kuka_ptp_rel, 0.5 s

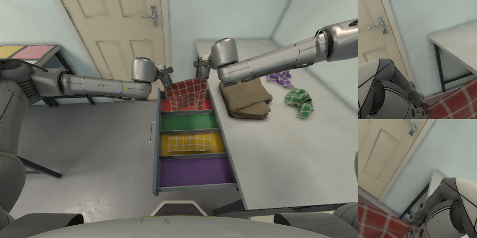R joints 97 56 -107 115 39 -54 103, 703 -115 982, 15 4 -99, 99 7 16, 0, tips 17 43 134, 27 54 136, 6 54 137, -12 51 131. L joints 75 51 -86 114 28 -59 113, 693 47 950, 17 -35 -92, -98 -10 -14, 0, tips 17 -42 135, 25 -54 136, 6 -53 136, -11 -51 132. Torso joints 684. Base. Head 0 52. Camera 132 0 1376, 62 0 -79, 0 -100 0

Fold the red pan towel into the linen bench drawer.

R: PTP_REL {A1 -3.28, A2 1.20, A3 -0.24, A4 -0.64, A5 -5.08, A6 3.55, A7 -0.90}
L: PTP_REL {A1 5.99, A2 -2.03, A3 -4.51, A4 -0.78, A5 3.80, A6 -3.16, A7 -6.40}
